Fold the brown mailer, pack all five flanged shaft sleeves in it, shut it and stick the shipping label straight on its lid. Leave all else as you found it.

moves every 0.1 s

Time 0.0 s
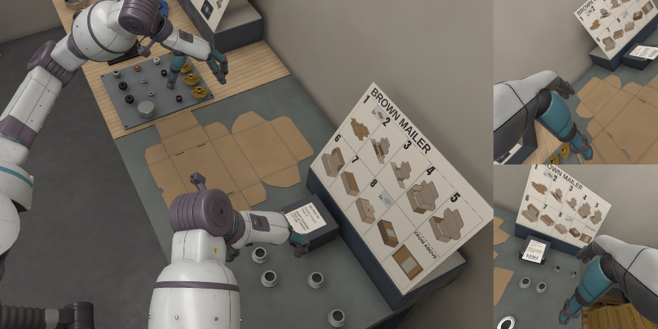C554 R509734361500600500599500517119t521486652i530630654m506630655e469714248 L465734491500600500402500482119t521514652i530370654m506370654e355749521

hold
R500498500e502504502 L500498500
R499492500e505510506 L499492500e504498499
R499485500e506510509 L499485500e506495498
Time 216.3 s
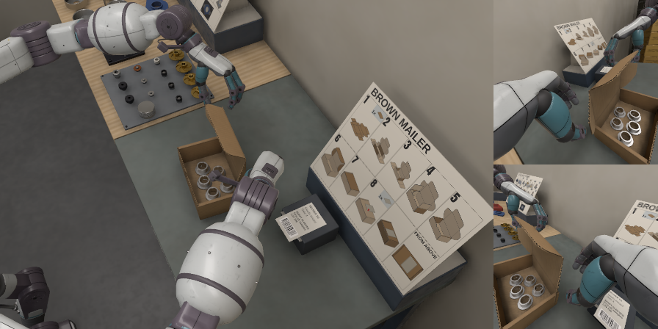C554 R506758424480593532559485580052t521522653i530594655m506595655e453715281 L480757493507593463404516521051t522478653i530406655m506406655e342739534

R497499511 L506500490
hold
hold
hold
hold
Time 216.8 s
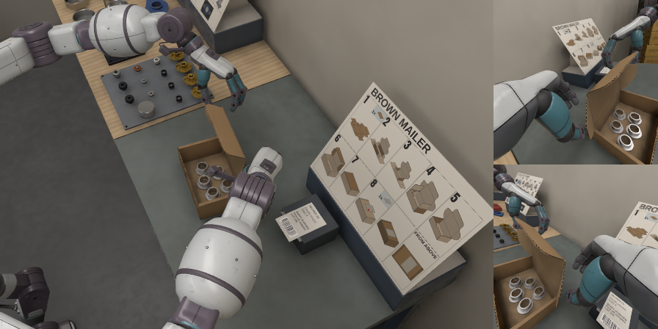C554 R505758426481593532559484579052t521522653i530594655m506595655e454715283 L481757491507593463404516521051t522478653i530406655m506406655e344739533

hold
R500500499 L500499499
hold
hold
R498500500 L499500498
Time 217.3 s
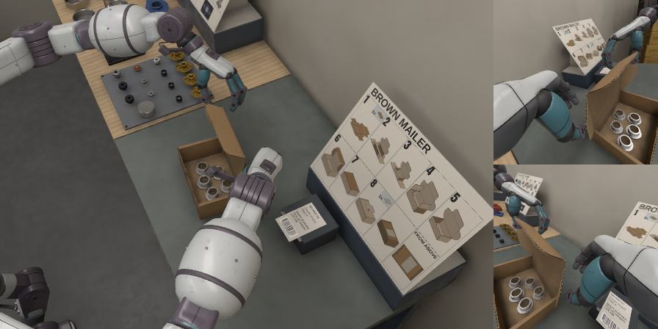C554 R505758425481593532559484579052t521522653i530594655m506595655e454715283 L481757491507593463404516521051t522478653i530406655m506406655e344739533

R488501502 L495500489
R478501504500501500500 L491500479500501500500
R478500509 L493500477
R483499513 L498500478
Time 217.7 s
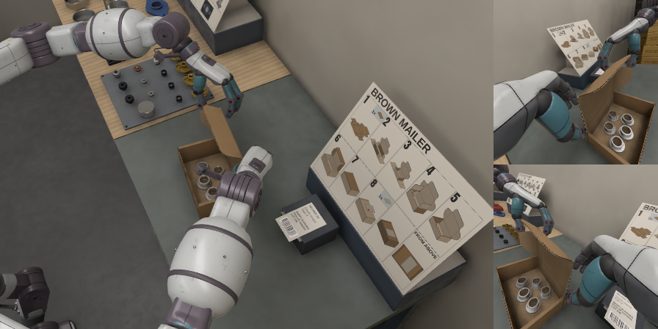C554 R498758428482593533560484579052t521522653i530594655m506595655e453715282 L478757484507593463404516522052t521478653i530406655m506406655e343740533

R487500516 L501501480
R489501514501500500500 L501501482
R487502506503502496500 L495502487501498495500
R485504497505503491500t502501500e493501485 L488504492502497490500t501500500
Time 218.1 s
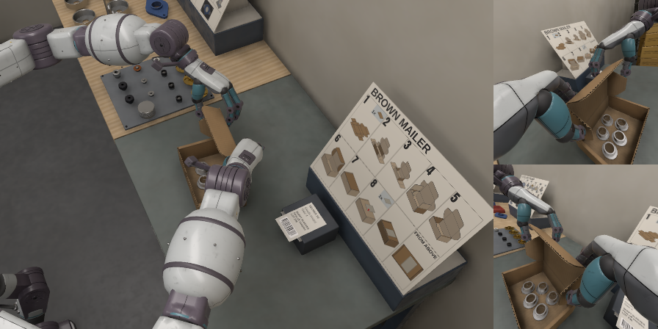C554 R494758433484593534560481578053t520521653i530594655m506595655e454716284 L478757477510593464404518521052t521479653i530406655m506406655e342741533

R484504493506503489500 L483504494502497488500
R484504493507503489500 L483504495502497487500
R486507493507502490500 L485507495502498488500
R487509494507501490500 L487508496502499488500t502499500
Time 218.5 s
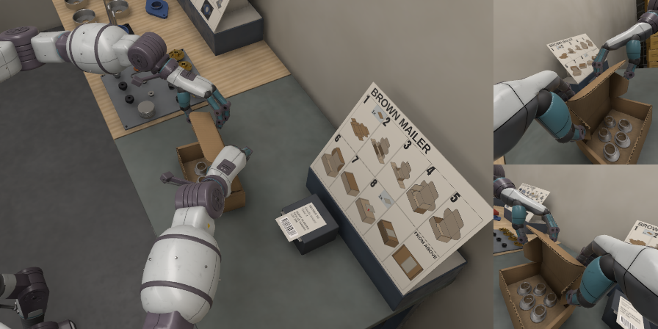C554 R487760430501590543559464573052t521521653i530594655m506595655e449720275 L472759475528590468408535518053t520479653i530406655m506406655e329746536

R487509495507501490500t502501501 L487509495502499487500e471510503
R487510495506500489500 L486510495502500487500
R488510494506499489500 L487510496502502488500
R490511495506497490500t502501500 L489511497503503489500
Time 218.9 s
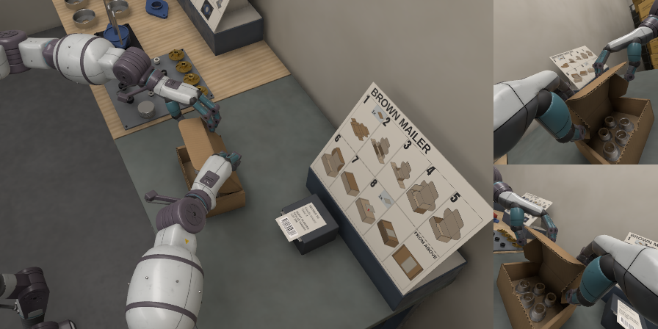C554 R482763428516585551551449569052t521522654i530595655m506595655e444729269 L466763473545584470417551520053t521478653i530405655m506406655e317750537

R491512495505496490500i500500499 L490512498503503490500t502499500
R492511494504497490500i500499499e489515489 L491512498503503490500
R497499491502497492500 L495508499502502494500
R501484489498498495500
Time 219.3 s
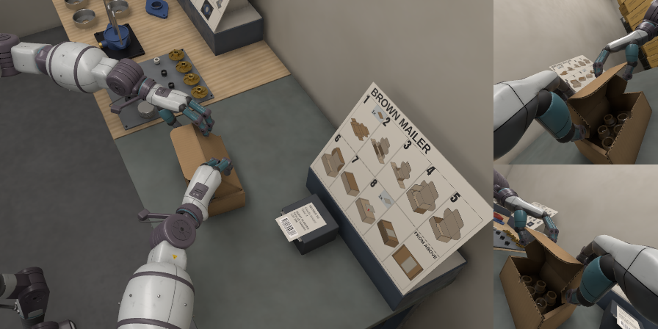C554 R480766426525579556539439569052t522522654i530594654m506595655e439734264 L463766473555579472425561526052t522478653i530405655m506406655e310753537

R501470490494501500500e502475494 L500501500i500502500
R499464493491503505500t499500500e507472501
R496463498489505509500i500500501e512470509
R494466502489507510500t499499500e515472516
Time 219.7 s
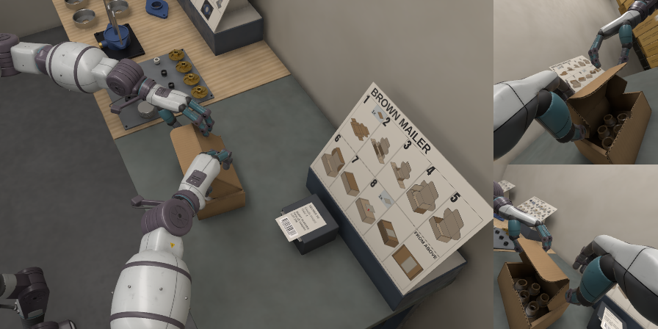C554 R479752422522586546546450573051t522522654i530594654m506595655e442722264 L463766473554579472425561526052t522478653i530405655m506406655e310753537

R491471509489507510500 Lt501500500i500503499
R487480516488507511500
R483489525488507510500
R480498533488508509500 Li501503500
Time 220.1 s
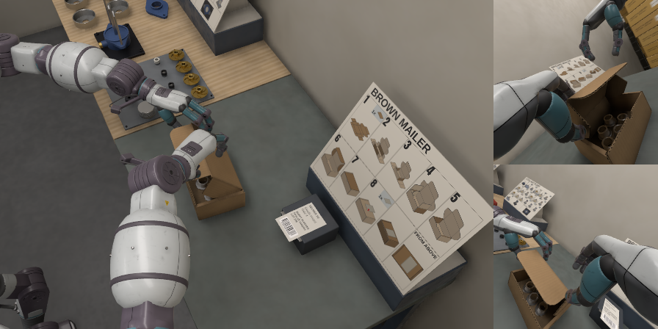C554 R473743428511595529560470574052t522522654i530594655m506595655e451715278 L463766473554579472425561526052t522478653i530405654m506406655e310753537

R479503537487508509500e526488563
R480506536487507509500e521487563
R486512527487504510500e514492552 Li500504500
R493518517488502510500e509496536
